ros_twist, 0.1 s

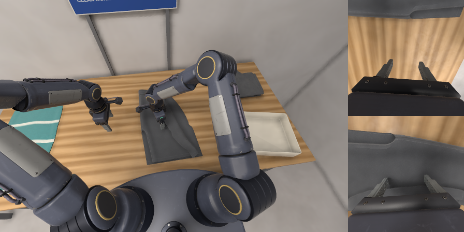R 488 14 32, 0 0 -100, 96 29 0, 99. L 448 246 132, -1 0 -100, -100 1 1, 71. Base. Head -8 58. Camera 42 -8 778, 52 -7 -85, -14 -99 0

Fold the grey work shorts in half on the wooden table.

right_twist: {linear: {x: 0.001, y: 0.005, z: -0.017}, angular: {x: 0.00, y: 0.00, z: 0.00}}
right_gripper: {position: 0.099}
left_twist: {linear: {x: 0.000, y: 0.000, z: 0.000}, angular: {x: 0.00, y: 0.00, z: 0.00}}
left_gripper: {position: 0.071}
cmd_vel: {linear: {x: 0.000, y: 0.000}, angular: {z: 0.00}}
head: {pan: 0.00, tilt: 0.00}
